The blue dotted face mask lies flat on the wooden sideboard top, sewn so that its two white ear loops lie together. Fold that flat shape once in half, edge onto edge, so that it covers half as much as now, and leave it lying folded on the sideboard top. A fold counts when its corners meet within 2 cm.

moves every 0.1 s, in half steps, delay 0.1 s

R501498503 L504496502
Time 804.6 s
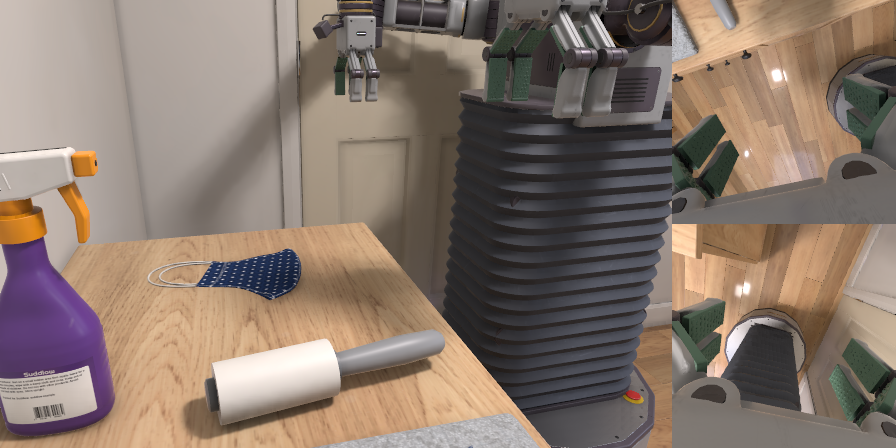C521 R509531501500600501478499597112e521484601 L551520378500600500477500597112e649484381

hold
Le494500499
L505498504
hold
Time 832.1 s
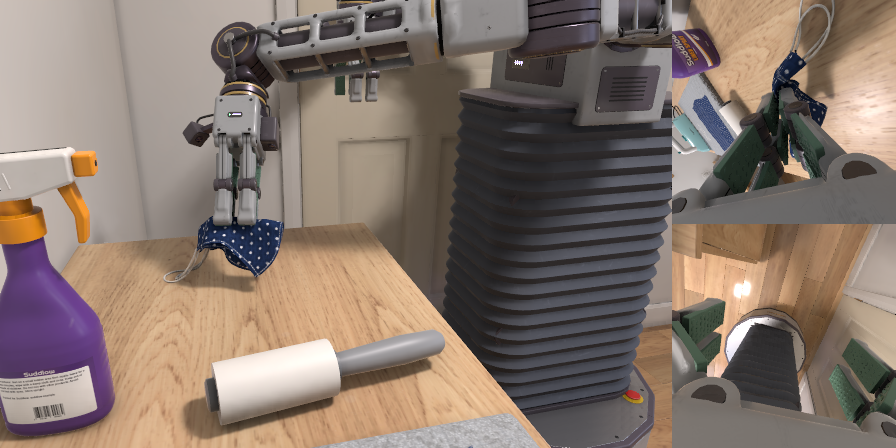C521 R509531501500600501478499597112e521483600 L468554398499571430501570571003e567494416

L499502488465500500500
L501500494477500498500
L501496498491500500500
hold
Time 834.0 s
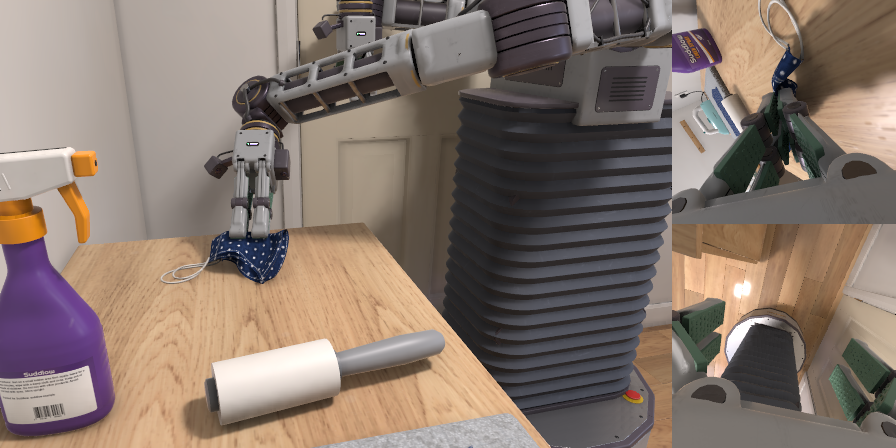C521 R509531501500600501478499597112e521483600 L471566414499562421501579562002e562501424

L512520538
L508512526
L505504513
L504500506
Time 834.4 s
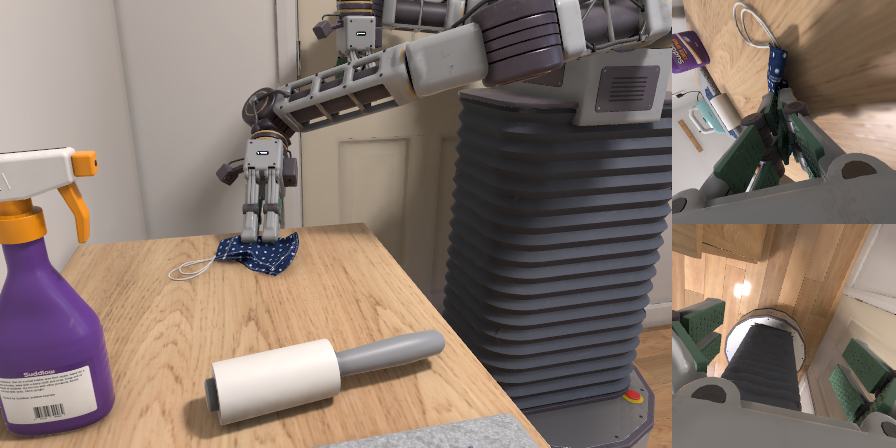C521 R509531501500600501478499597112e521483600 L473570421499562421501579562002e561503426

hold
hold
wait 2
L503496499
L501496498
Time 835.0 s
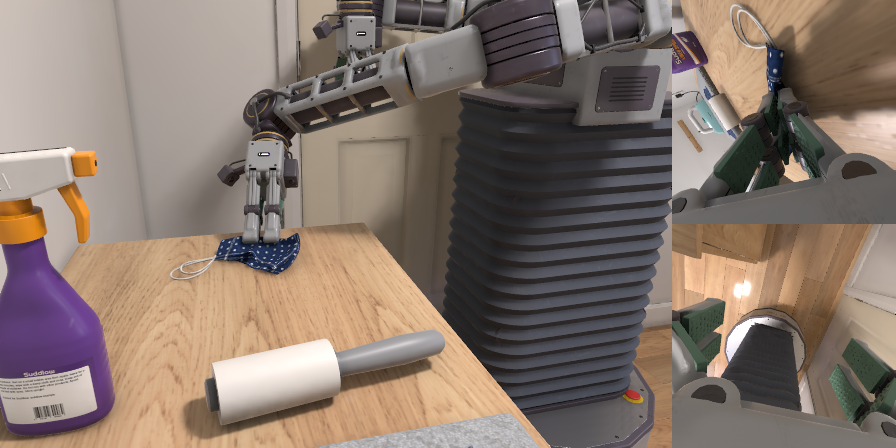C521 R509531501500600501478499597112e521483600 L473570421499562421501579562002e561503426

hold
hold
hold
L503494503499500502510
L505492504
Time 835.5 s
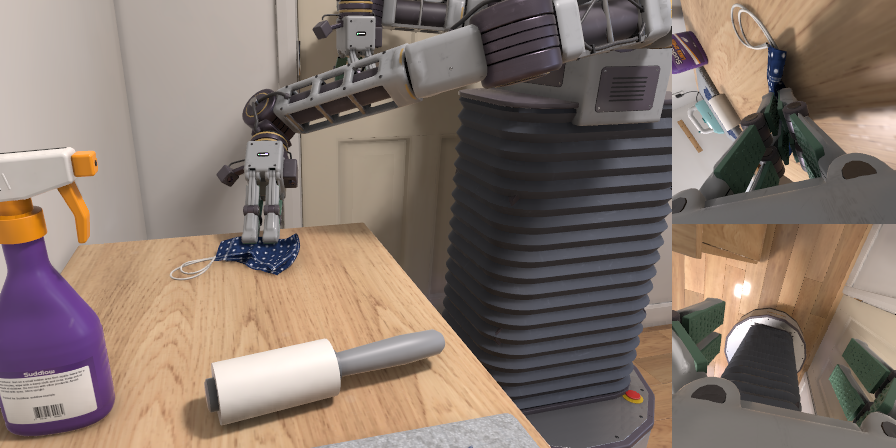C521 R509531501500600501478499597112e521483600 L473570421499562421501579562003e561503426

L503490508
L501492512
L502492525
L504490535e488496521
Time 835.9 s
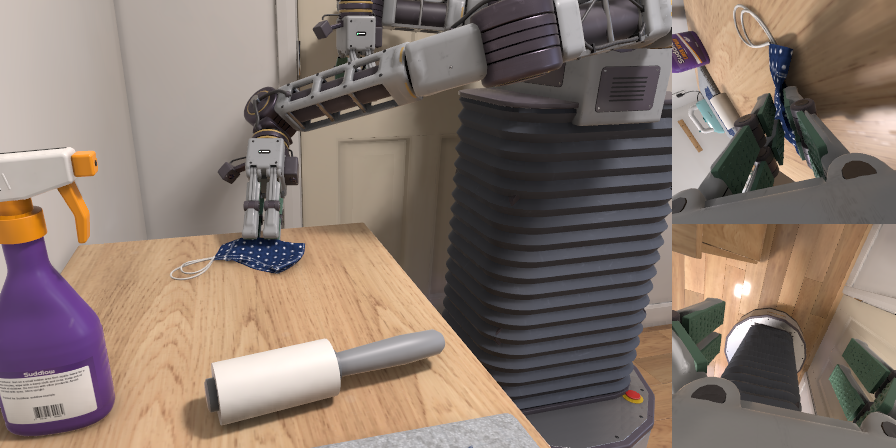C521 R509531501500600501478499597112e521483600 L473569424498562421500579562012e561503426

L506478527512500499500
L506466507524500500500
L510462487533500499500
L512470477538500499500
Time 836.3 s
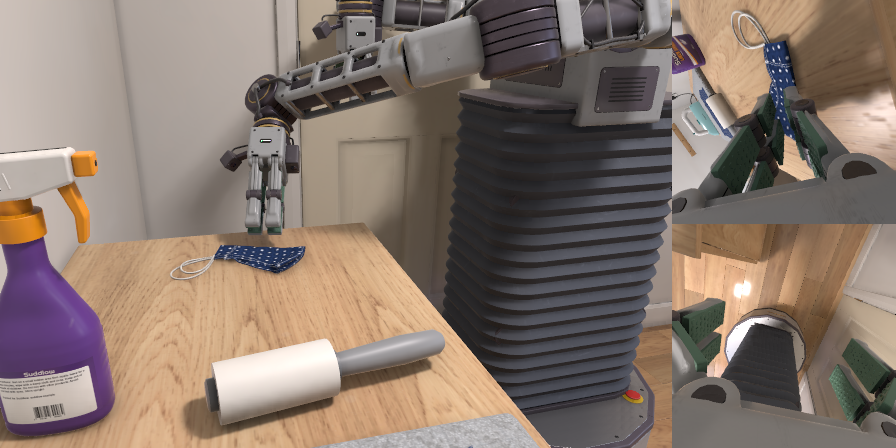C521 R509531501500600501478499597112e521483600 L474565427498570428501572570012e563499421

L513478471538500499500
L515482467538500499500
L516488463538500499500
L517492462538500499500
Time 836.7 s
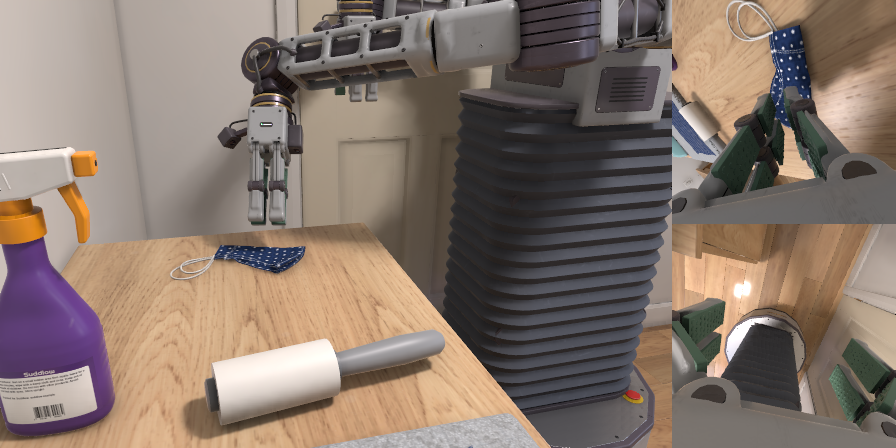C521 R509531501500600501478499597112e521484600 L476561421499586450502550586012e571498410

L517500462538500499500
L516506463537500501500e531508470
L515512465537500501500e527506475
L513516471537500501500
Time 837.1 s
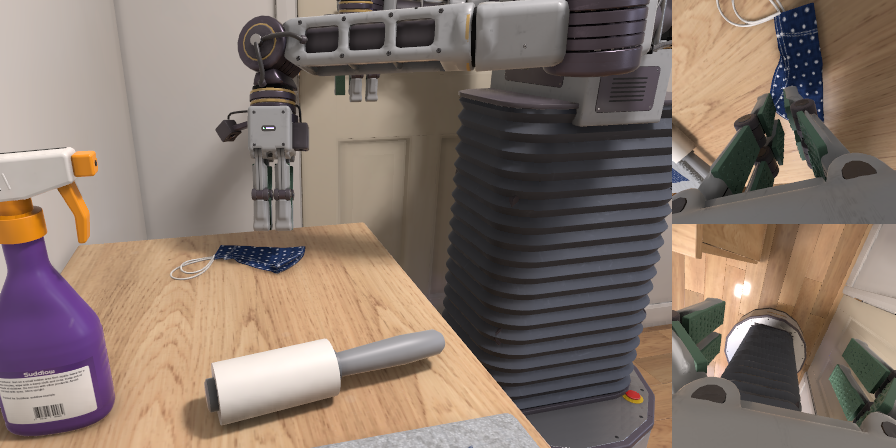C521 R509530501500600501478499597112e521483600 L479562413499597474502526597012e579499403

L511526476538500499500
L507530484533500499500
L503532493520500500500
L503528499
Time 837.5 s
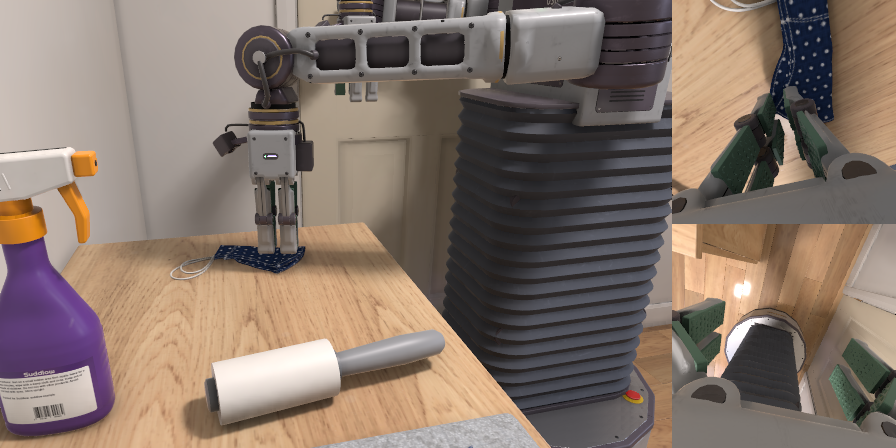C521 R509531501500600501478499597112e521483601 L481569408500600499502501600012e582503401

L503520503
L503512503
hold
L502500501
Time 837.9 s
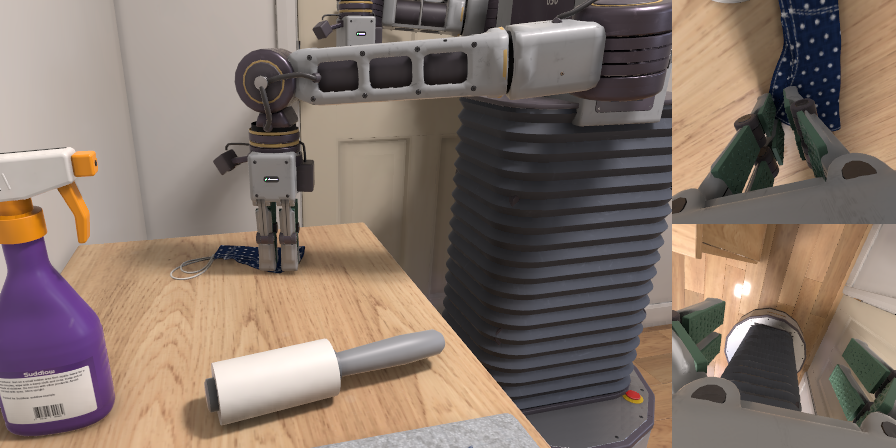C521 R509531501500600501478499597112e521483601 L481573408500600500502500600012e582504401

hold
hold
L503486503
L501468503
L496440505
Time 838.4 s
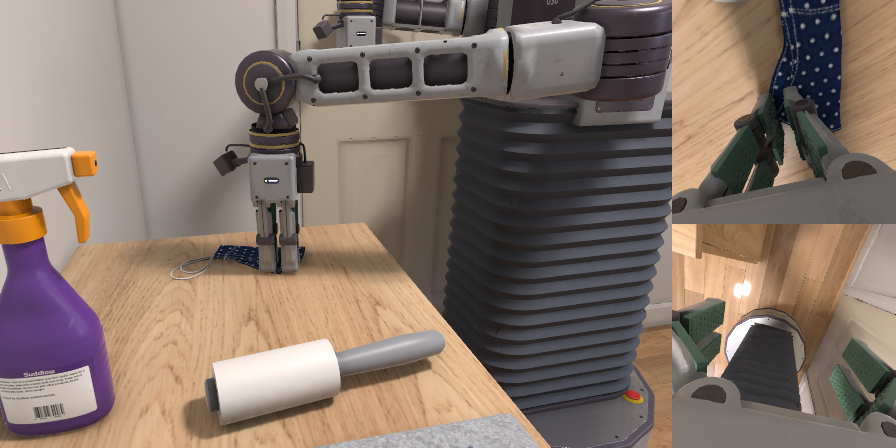C521 R509531501500600501478499597112e521483600 L481571408500600500502500600012e582504401

L489418510500500500540
L481404518500500500540
L478406521500500500540e467462525
L479420519500500500540
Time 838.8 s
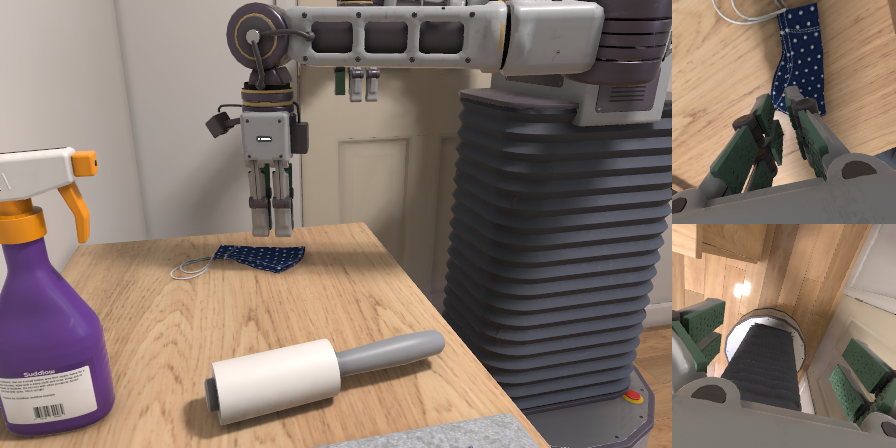C521 R509531501500600501478499597112e521483601 L478555410499600500502500600029e579497403

L485440513500500500540
L494468508500500500534
hold
hold
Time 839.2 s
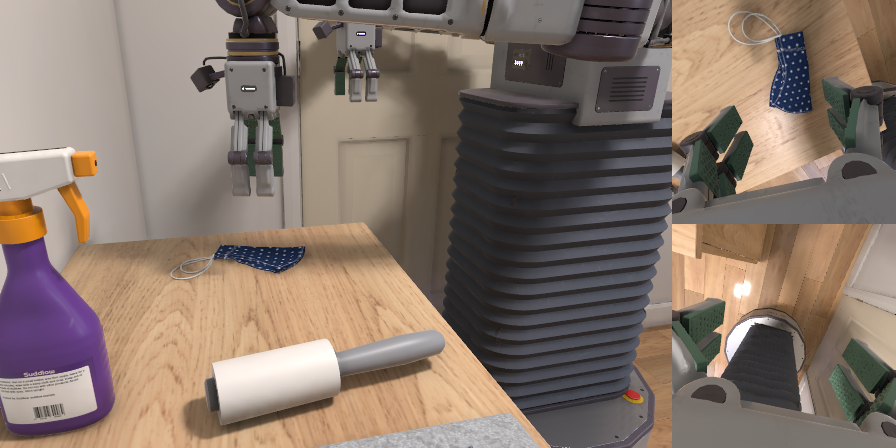C521 R509531501500600501478499597112e521483600 L475545412499600500502500600093e576494405

hold
hold
hold
hold
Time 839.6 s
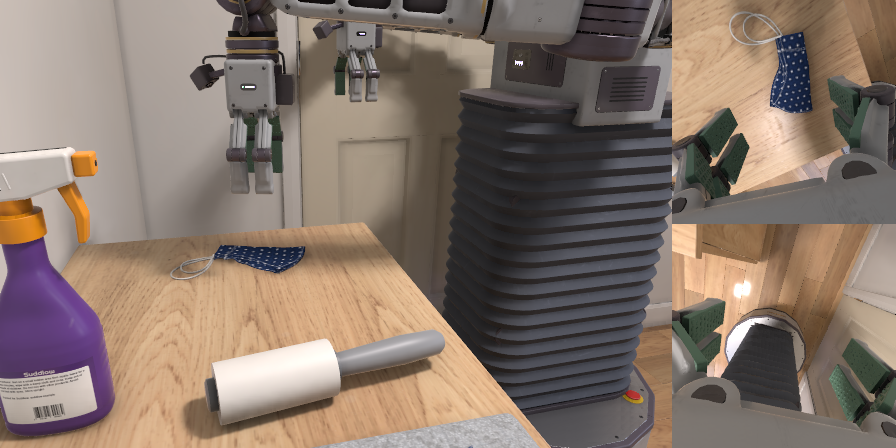C521 R509531501500600501478499597112e521483600 L475545412499600500502500600092e576494405

hold
hold
hold
hold
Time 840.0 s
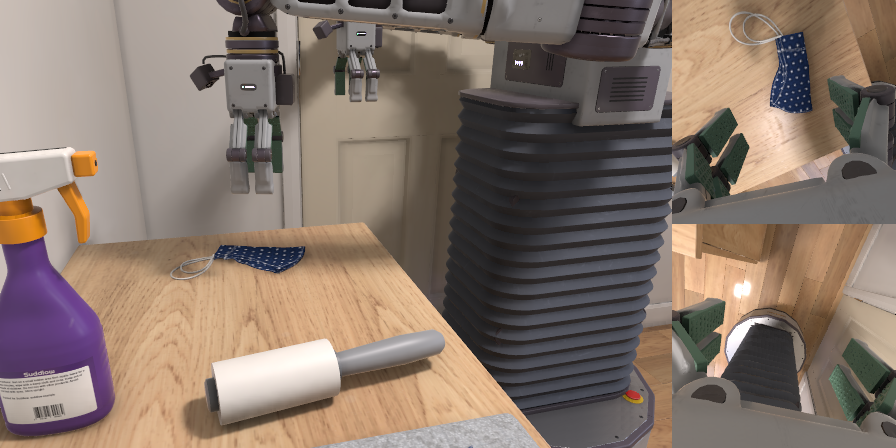C521 R509531501500600501478499597112e521483600 L475545412499600500502500600092e576494405

done
